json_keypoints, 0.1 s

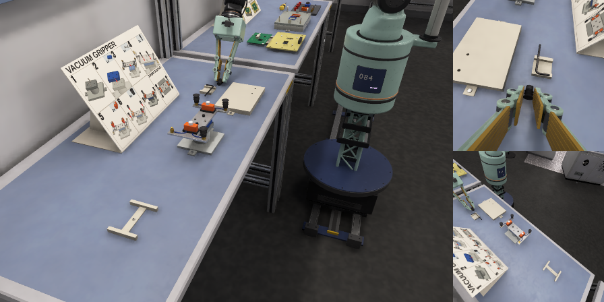R 457 -589 30, 57 4 -82, 6 -100 0, 21. Base. Camera 1777 -49 682, -75 -29 -59, -36 93 0
{"arm": {"points": [388.2, -593.1, 128.2, 455.8, -568.4, 30.1, 458.4, -609.1, 30.1]}, "base": [0.0, 0.0, 0.000]}

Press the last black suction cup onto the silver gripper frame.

{"arm": {"points": [387.0, -592.5, 138.3, 455.1, -578.1, 40.1, 456.4, -598.3, 40.1]}}
